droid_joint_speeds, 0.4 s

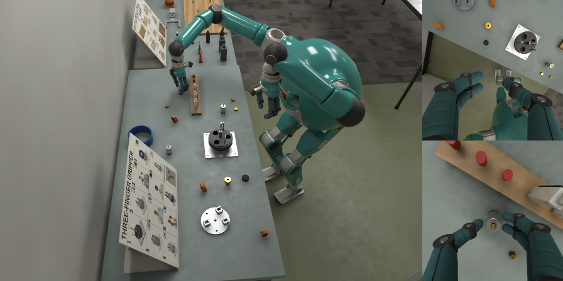R joints 124 85 -98 90 105 -79 -71, 559 -366 42, -1 0 -100, -17 99 0, 32, tips 0 -25 145, 12 24 146, -12 24 146. L joints 154 75 -81 90 -57 115 -34, 458 218 344, 0 0 -100, 0 -100 0, 33, tips 0 26 145, 12 -25 147, -12 -25 147. Torso joints 333. Base. Camera 1008 862 1153, -29 -57 -77, -89 46 0

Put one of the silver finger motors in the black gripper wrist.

[0.00, 0.00, 0.00, 0.00, 0.00, 0.00, 0.00, 0.86, 0.000, 0.019, -0.001, 0.000, -0.018, 0.001, 0.000, -0.018, 0.001, 0.00, 0.00, 0.00, 0.00, 0.00, 0.00, 0.00, 0.73, 0.000, 0.000, 0.000, 0.000, 0.000, 0.000, 0.000, 0.000, 0.000, 0.000, 0.000, 0.000, 0.000]
